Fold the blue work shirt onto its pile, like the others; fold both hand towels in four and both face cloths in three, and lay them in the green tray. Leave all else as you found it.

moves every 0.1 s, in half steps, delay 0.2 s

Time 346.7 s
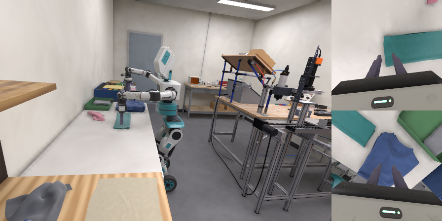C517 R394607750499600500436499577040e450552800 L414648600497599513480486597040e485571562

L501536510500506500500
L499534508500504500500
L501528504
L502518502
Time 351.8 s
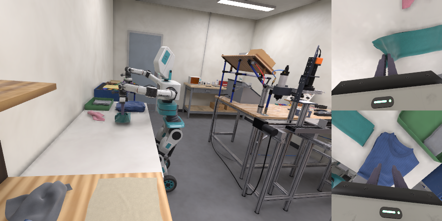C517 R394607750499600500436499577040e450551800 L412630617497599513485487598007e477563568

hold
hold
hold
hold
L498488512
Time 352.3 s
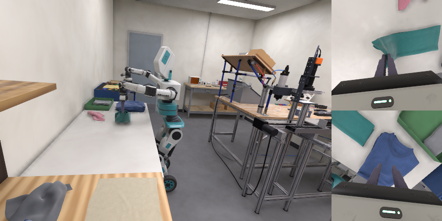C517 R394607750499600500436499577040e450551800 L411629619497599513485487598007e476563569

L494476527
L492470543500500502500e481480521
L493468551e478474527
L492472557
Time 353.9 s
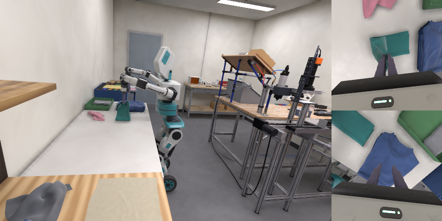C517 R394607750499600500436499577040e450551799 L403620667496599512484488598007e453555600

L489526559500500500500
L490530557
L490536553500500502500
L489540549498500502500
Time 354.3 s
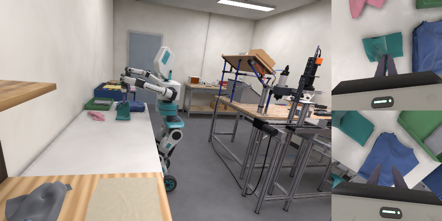C517 R394607750499600500436499577040e450552799 L400626680497599512484488598007e449557612

L489544545
L491548545
L492550543
L492552539498500500500e495524548
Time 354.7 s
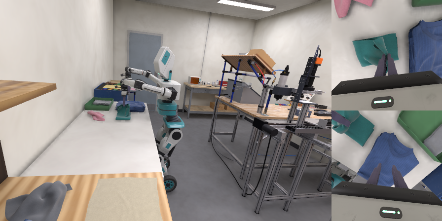C517 R394607750499600500436499577040e450552799 L398636690497599510484489598007e446563623

L493554537
L495558532498500502500
L497558524
L496546516
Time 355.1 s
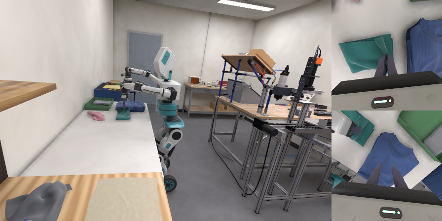C517 R394607750499600500436499577040e450552799 L397648698497600509484491598007e445570634

L499532508
L500518502500500500500
hold
hold
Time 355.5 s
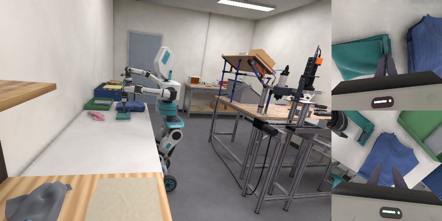C517 R394607750499600500436499577040e450552799 L396656701497600509484491598007e444575636

hold
L500500500500500500523
hold
hold
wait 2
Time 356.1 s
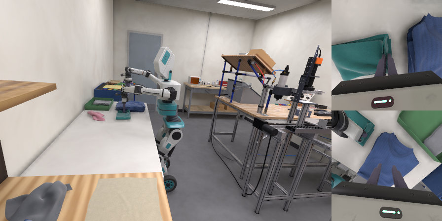C517 R394607750499600500436499577040e450552799 L396656701497600509484491598026e444575636

hold
hold
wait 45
L499490506
L498474516504500501500
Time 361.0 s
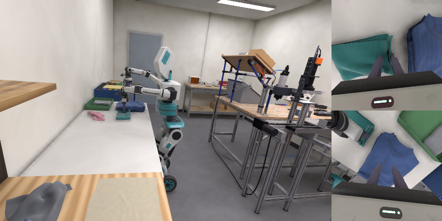C517 R394607750499600500436499577040e450552799 L396656701497600509484491598030e444575636

L499454520506498499500e501478506
L498436514506496499500e505464495
L500428498506494501500e501458482
L503430476502490498500
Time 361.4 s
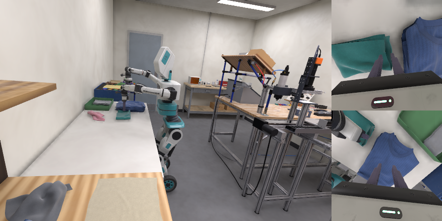C517 R394607750499600500436499577040e450552799 L396646704497599512483488598030e445570637

R500500500 L506436458500488498500
L506442448500490498500
L506448442500488498500
L505454438500484498500e512468443
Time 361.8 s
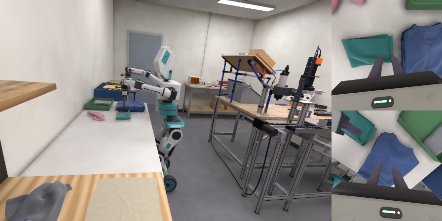C517 R394607750499600500436500577040e450552800 L397632696496599513475486596030e446562627

L502460434500480498500e514470443
L500464431500478498500e517476442
L500468429500478498500e518478444
L499472425498478500500
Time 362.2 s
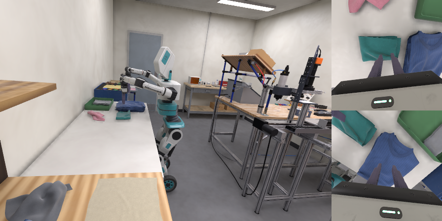C517 R394607750499600500436500577040e450552800 L397622681495599513461486591030e449556614

L497474423498478500500
L497476423498478500500
L497476425500478500500
L499478425500478500500e527484453
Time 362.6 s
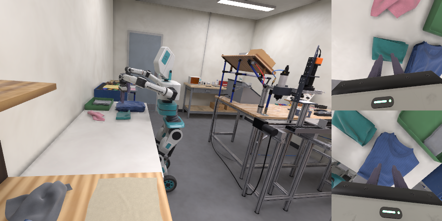C517 R394607750499600500436500577040e450552800 L397616664493599512446486583030e454552602

L499482425498476500500
L501482425498474500500
L502484428500474502500
L502484428499472504500
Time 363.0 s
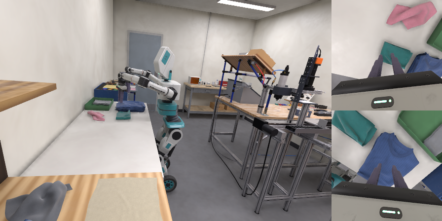C517 R394607750499600500436500577040e450552800 L397612648490599510432486572030e460550591

L504486430499470504500e534490460
L504486432499468504500e536488463
L506486434499468506500e535492465
L506490434499470506500
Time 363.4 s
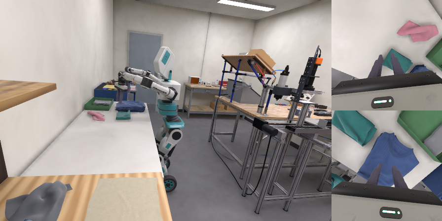C517 R394607750499600500436500577040e450552800 L398609632485599507418483554030e468549581

L504492444499474504500
L504494458498480502500
L503498476498488502500
L501500490
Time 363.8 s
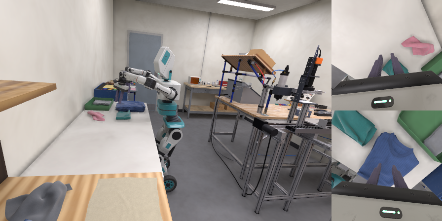C517 R394607750499600500436500577040e450552800 L399607619480598503409481537030e475549575

hold
hold
hold
B501500505
B504500516
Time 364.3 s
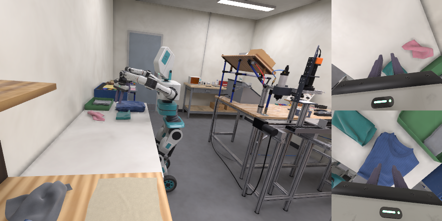C517 R394607750499600500436499577040e450552800 L399607618480598502409480535030e475549574

L500500500 B506500525
R498500498 B505500524
R500500500
B501500503
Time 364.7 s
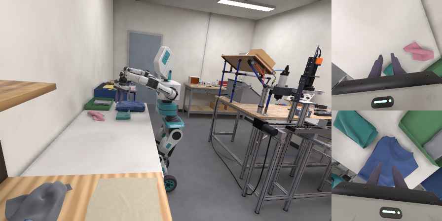C517 R390607743499600500432499573040e441552794 L402607611480598501407480531030e481549571

B500500501
B501500503
B501500505
B502500507
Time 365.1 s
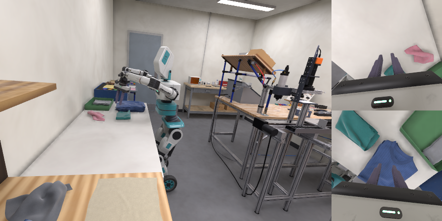C517 R388607741499600500431500572040e440552794 L402607610480598501406480529030e481549571

B502500508
B502500509
B502500511
B503500512
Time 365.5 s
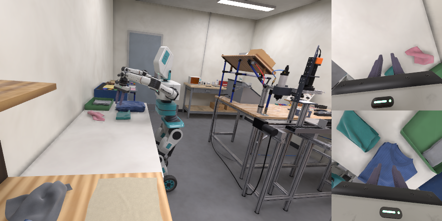C517 R387607737499600500429499571040e437552791 L403607607480598500406480527030e484549570

B503500513
B503500514
B503500515
B503500515
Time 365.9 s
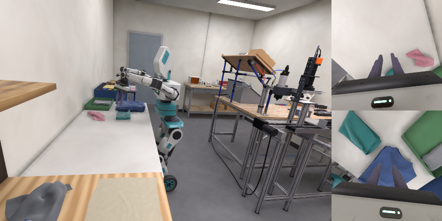C517 R384607732499600500427499568040e432552788 L406607602480598500405480523030e487549568

B504500516
B504500517
B504500517
B503500517
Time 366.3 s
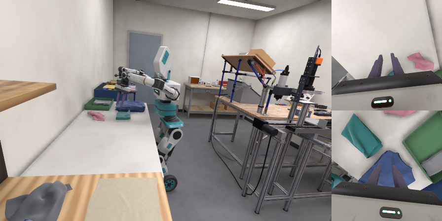C517 R380607725499600500423499564040e425552783 L409606596480598499404480519030e492549566

B504500517
B504500517
B504500517
B504501517
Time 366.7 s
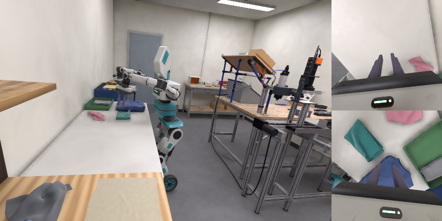C517 R377607717499600500420499560040e419552777 L412606590480598498403480514030e497549564

B504501517
B503500516
B503499515
B503500514
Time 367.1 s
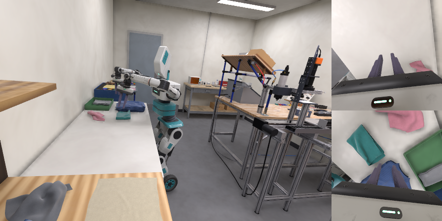C517 R374607708499600500417499556040e413552771 L416607583480598497402480508030e502549563

B503500513
B503500512
B503500512
B502500511
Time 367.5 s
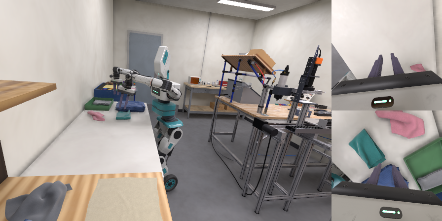C517 R373607702499600500415499552040e409552766 L419607579480598496402480504030e506549562

B502500509
B501500507
B501500506
B501500505
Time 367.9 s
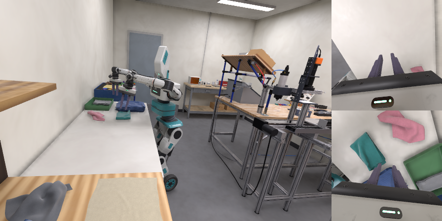C517 R371607697499600500413499549040e406552763 L422607575480598495402480501030e509549561

hold
B501500501
hold
hold
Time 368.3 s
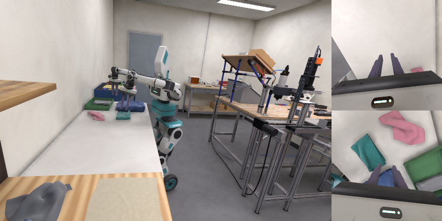C517 R371607695499600500413499548040e405552761 L423607574480598495402480500030e510549561

hold
hold
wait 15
R512508488502508500510
R526516473504518503500
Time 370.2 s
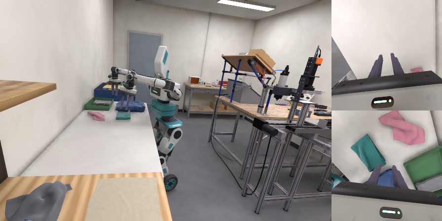C517 R371607695499600500412499548040e404552761 L423607574480598495402480500030e510549561

R536524463504524503500
R543530456504528503500
R545536454506530503500
R543540452506532501500
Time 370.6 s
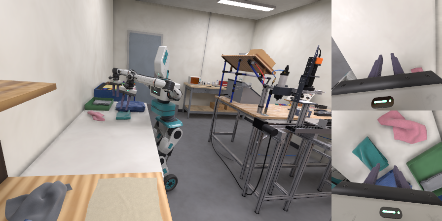C517 R377611689498600502420497560050e403551757 L423607574480598495402480500030e510549561

R544544450504532503500
R546548450504530503500e491494450
R545552452504530503500e492494444
R544556450503530505500
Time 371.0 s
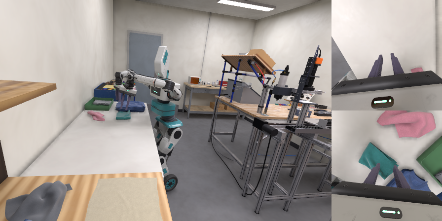C517 R387620678497600507437492577050e401550746 L423607574480598495402480500030e510549561

R542558449501528504500
R541560451501528504500
R539562453501528504500
R535560457502526502500
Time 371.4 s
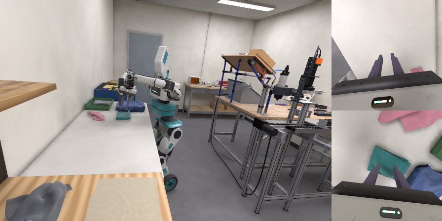C517 R397633668496599511456488589050e399551731 L423607574480598495402480500030e510549561

R527548466502520502500
R520534477502514502500
R510518489
hold
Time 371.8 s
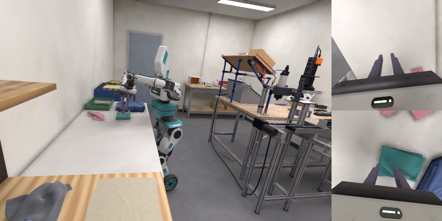C517 R404645659496599514473485595050e399555720 L423607574480598495402480500030e510549561

R500500500
hold
R498500500
R496510499
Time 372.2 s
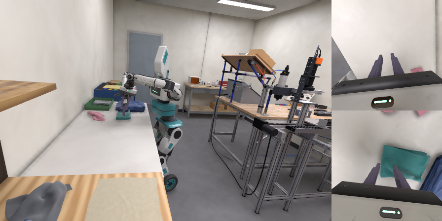C517 R405646659496599514475485596050e399555719 L423607574480598495402480500030e510549561

R494524499
R494538497
R496544497498502500500
R498536502
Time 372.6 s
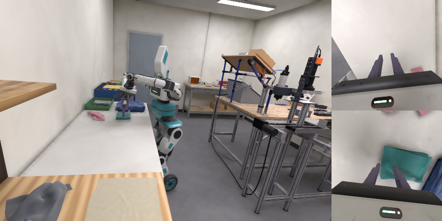C517 R404651658496599514474485596050e398558718 L423607574480598495402480500030e510549561

R500524502
R500512500
hold
hold
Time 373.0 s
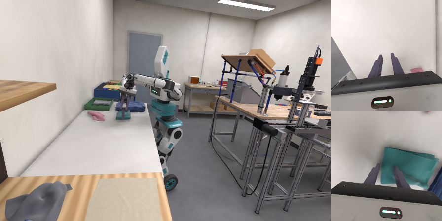C517 R404657658496599514475486596050e398561718 L423607574480598495402480500030e510549561

hold
R500502502
R500504502
R500506500
R500508500
R500508502
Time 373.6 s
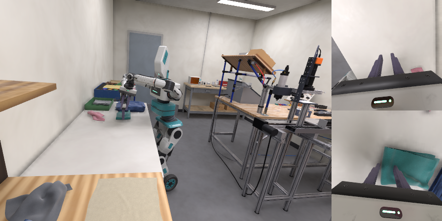C517 R404658659496599514475486596050e397562718 L423607574480598495402480500030e510549561

R500506502
R500506502
R500506500
hold
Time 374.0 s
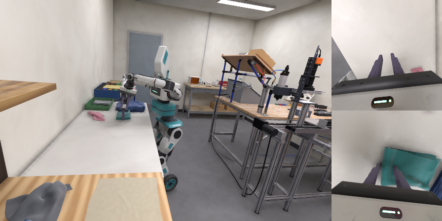C517 R404659659496599514475486596050e397562718 L423607574480598495402480500030e510549561

R500504502
R500506502
hold
hold
R500504502500500500460
